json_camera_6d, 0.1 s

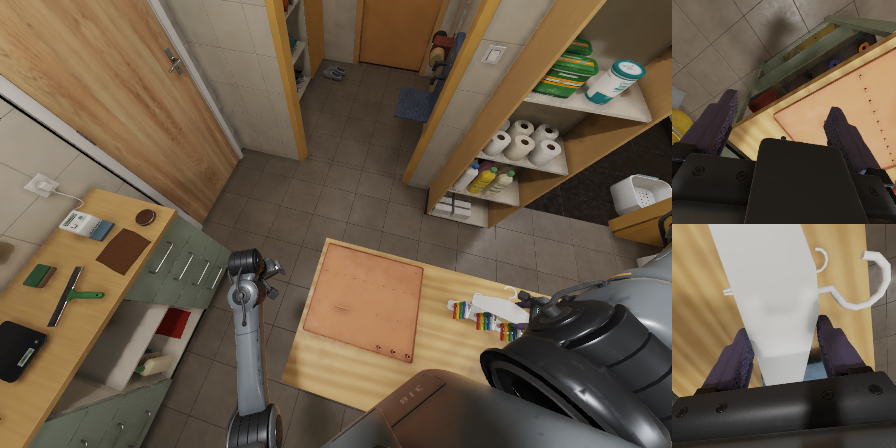R 638 318 776, 0 41 91, 42 -83 37, 65. L -232 186 766, 0 41 91, 86 -46 21, 94. Base. Camera 1042, 0 -41 -91
{"right": {"position": [0.638, 0.318, 0.776], "rotation": [-0.906, -0.386, 0.172, 0.423, -0.826, 0.373], "gripper": 0.065}, "left": {"position": [-0.232, 0.186, 0.766], "rotation": [-0.509, -0.785, 0.352, 0.861, -0.465, 0.209], "gripper": 0.094}, "base": [0.000, 0.000, 0.000]}

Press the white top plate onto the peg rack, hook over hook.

{"right": {"position": [0.637, 0.320, 0.781], "rotation": [-0.906, -0.388, 0.170, 0.423, -0.826, 0.373], "gripper": 0.054}, "left": {"position": [-0.232, 0.186, 0.766], "rotation": [-0.509, -0.786, 0.352, 0.861, -0.464, 0.208], "gripper": 0.094}, "base": [0.000, 0.000, 0.000]}
